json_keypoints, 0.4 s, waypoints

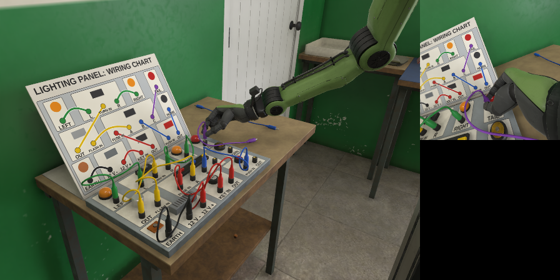R 477 -372 884, 69 44 -58, 53 -85 -1, 0, tips 17 37 124, 17 57 125, 6 46 62, -10 44 55. Camera 473 528 1332, 0 -88 -47, -100 0 1
{"arm": {"points": [394.6, -424.2, 953.6, 471.9, -363.2, 884.3, 482.6, -380.1, 884.1], "thumb": [16.5, 37.0, 123.6], "index": [17.4, 57.3, 125.2], "middle": [6.5, 45.5, 62.2], "ring": [-10.1, 43.6, 55.5]}}

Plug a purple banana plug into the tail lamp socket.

{"arm": {"points": [394.6, -422.1, 945.7, 471.9, -361.2, 876.3, 482.5, -378.2, 876.1], "thumb": [18.6, 62.6, 112.6], "index": [20.7, 31.4, 112.9], "middle": [6.4, 45.1, 62.7], "ring": [-10.1, 43.7, 55.4]}}
